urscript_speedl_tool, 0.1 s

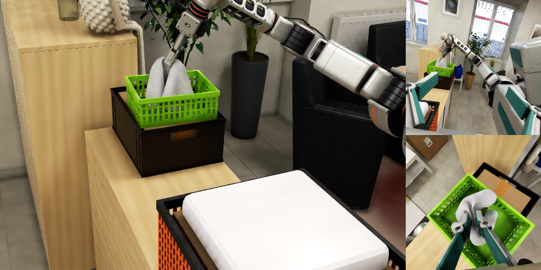R -83 517 1490, -45 88 14, 29 0 96, 13. L 505 333 860, -34 7 94, 94 0 34, 144. Camera 1662, 2 47 88, 100 -4 0

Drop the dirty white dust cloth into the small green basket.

speedl(in_tool([-0.046, 0.001, 0.099, -0.05, -0.04, -0.01]), a=5) # right
rq_move(241) # right
speedl(in_tool([0.000, 0.000, 0.000, 0.00, 0.00, 0.00]), a=5) # left
rq_move(0) # left
